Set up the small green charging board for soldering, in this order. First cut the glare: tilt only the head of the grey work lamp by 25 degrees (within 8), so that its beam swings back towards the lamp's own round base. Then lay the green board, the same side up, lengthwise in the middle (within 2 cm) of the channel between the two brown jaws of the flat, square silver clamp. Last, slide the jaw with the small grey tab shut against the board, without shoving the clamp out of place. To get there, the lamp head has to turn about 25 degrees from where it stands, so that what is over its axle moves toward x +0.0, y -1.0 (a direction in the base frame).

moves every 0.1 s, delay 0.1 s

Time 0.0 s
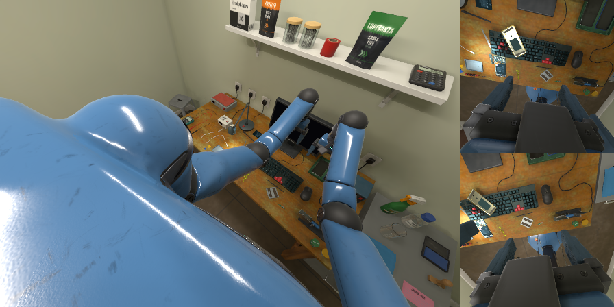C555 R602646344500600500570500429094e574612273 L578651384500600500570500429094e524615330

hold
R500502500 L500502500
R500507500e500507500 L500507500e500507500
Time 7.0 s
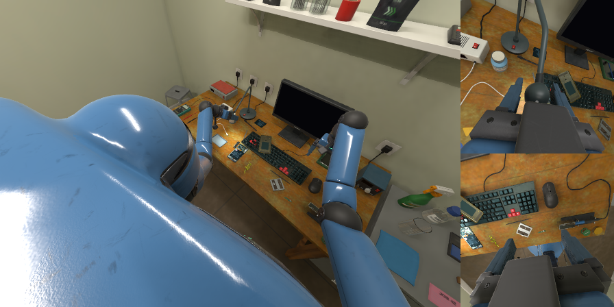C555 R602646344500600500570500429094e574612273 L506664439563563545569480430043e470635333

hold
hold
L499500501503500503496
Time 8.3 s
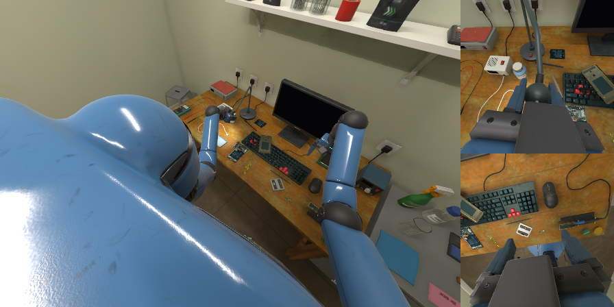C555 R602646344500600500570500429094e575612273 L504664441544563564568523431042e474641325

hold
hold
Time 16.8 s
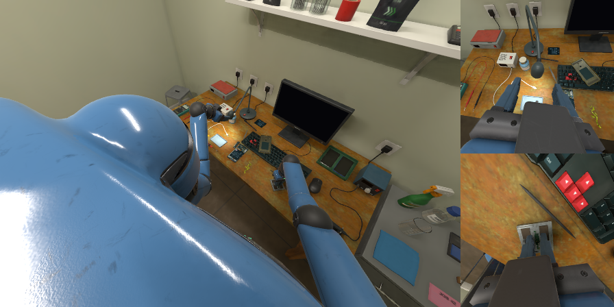C555 R570709345500600500598500519015e559617273 L491645422544563565568524431066e469646314

hold
R500495499501501500500
R500490499501502500500
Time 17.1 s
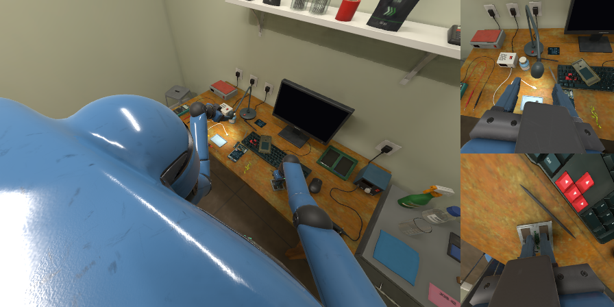C555 R570709345500600500598500519015e559617273 L491645422544563565568524431066e469646314

R499488498500503500500
R499488499500502500540
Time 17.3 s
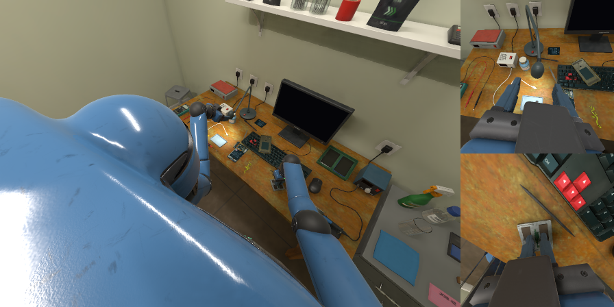C555 R570706344500600501599500517015e558622269 L491645422544563565568524431066e469646314

R499493499499501500540
R500497500499501500540
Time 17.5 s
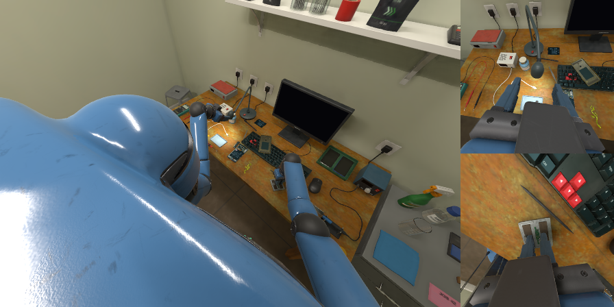C555 R570705344500600500599500516015e558623268 L491645422544563565568524431066e469646314

R500500500500500500540
hold
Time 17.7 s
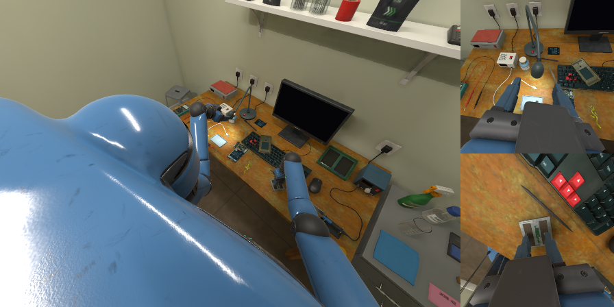C555 R570704344500600500599500515038e558623269 L491645422544563565568524431066e469646314

hold
hold
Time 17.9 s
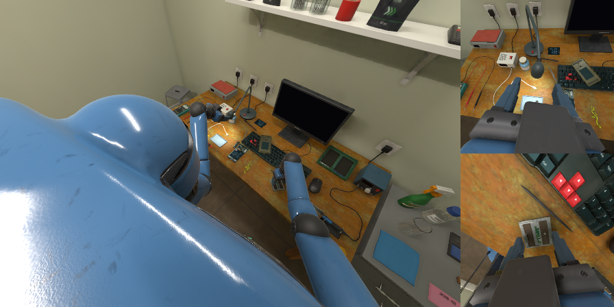C555 R570704344500600500599500515064e558623268 L491645422544563565568524431066e469646314

hold
R500502500
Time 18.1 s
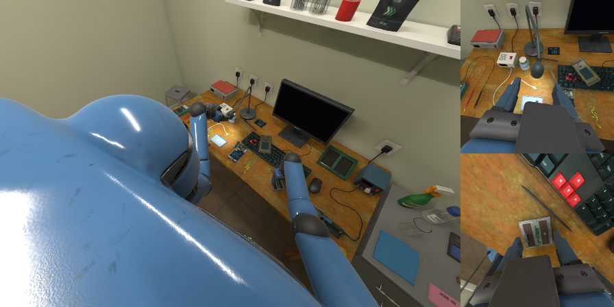C555 R570704344500600500599500515064e558623268 L491645422544563565568524431066e469646314

R499506500
R499509501500501500500
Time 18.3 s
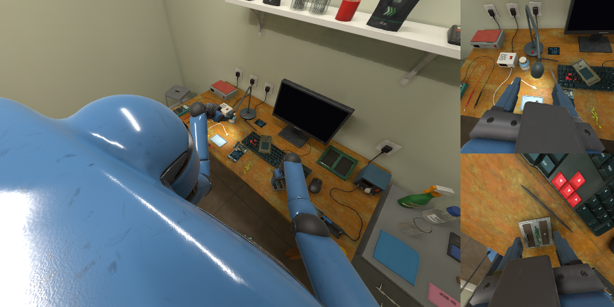C555 R570705344500600500599500515064e558623269 L491645422544563565568524431066e469646314

R499511501
R499510500
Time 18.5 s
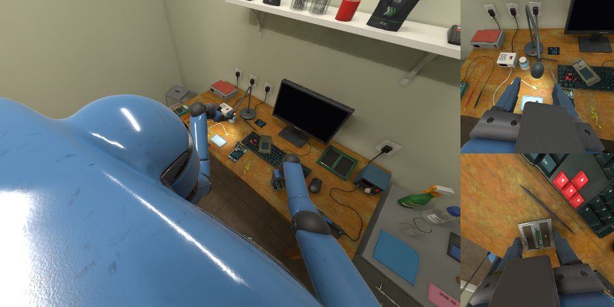C555 R570707344500600500599500514064e558622270 L491645422544563565568524431066e469646314

R500507500
R500504500
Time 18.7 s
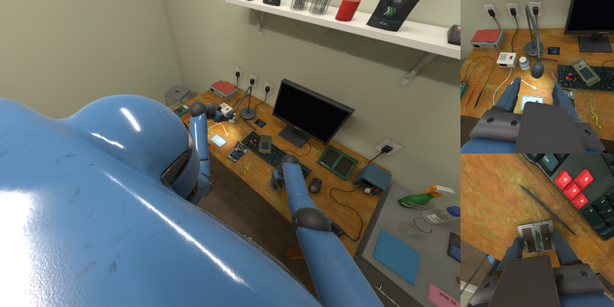C555 R570709344500600500599500514064e558619272 L491645422544563565568524431066e469646314

hold
hold
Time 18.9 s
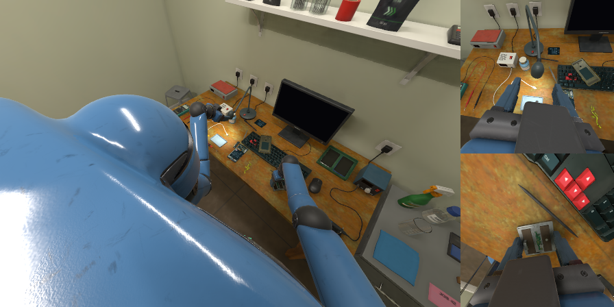C555 R570710345500600500599500514064e558618273 L491645422544563565568524431066e469646314

R500500499500500500488
hold
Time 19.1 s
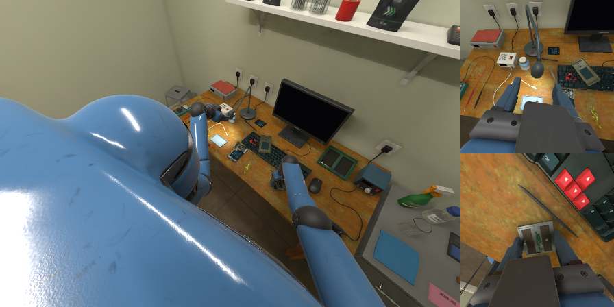C555 R570710344500600500599500514064e558618272 L491645422544563565568524431066e469646314

hold
hold
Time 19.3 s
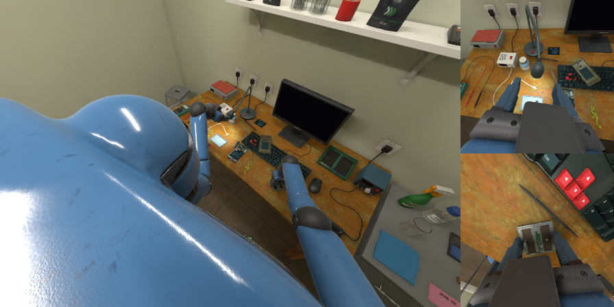C555 R570710344500600500599500514064e558618272 L491645422544563565568524431066e469646314

hold
hold
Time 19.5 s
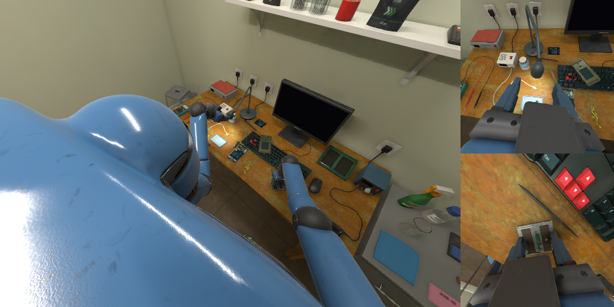C555 R570710344500600500599500514052e558618272 L491645422544563565568524431066e469646314

R500500500500500500493
R501500500
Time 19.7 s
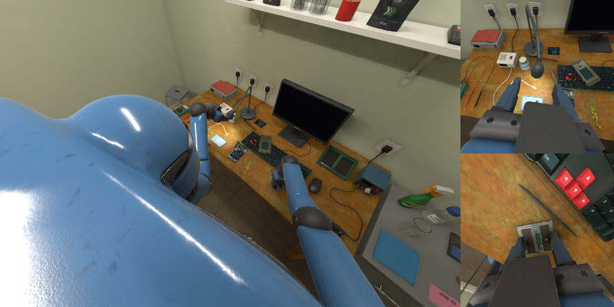C555 R570710344500600500599500514045e558618272 L491645422544563565568524431066e469646314

R502500500500500500496
R503500501
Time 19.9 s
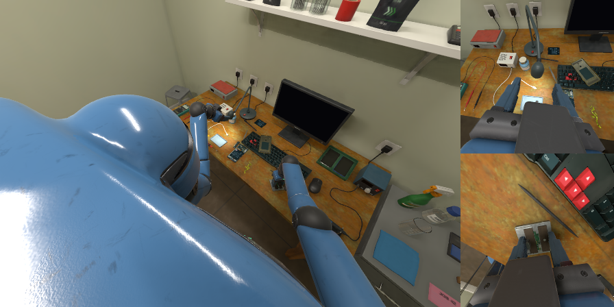C555 R570710344500600500599500514044e559618273 L491645422544563565568524431066e469646314

hold
R501500500
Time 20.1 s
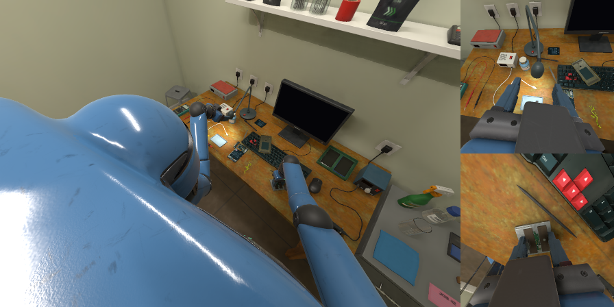C555 R571710345500600500599500514044e559617274 L491645422544563565568524431066e469646314

R501500500500500500497
hold
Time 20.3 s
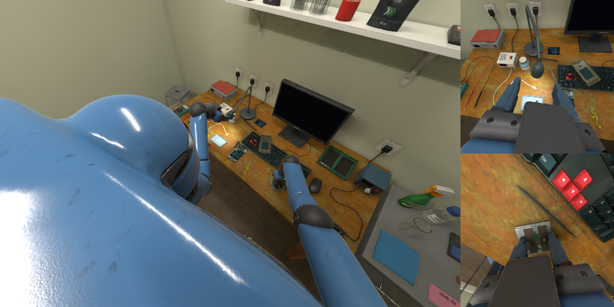C555 R571710345500600500599500514043e559617274 L491645422544563565568524431066e469646314

hold
R500500500500500500515
hold
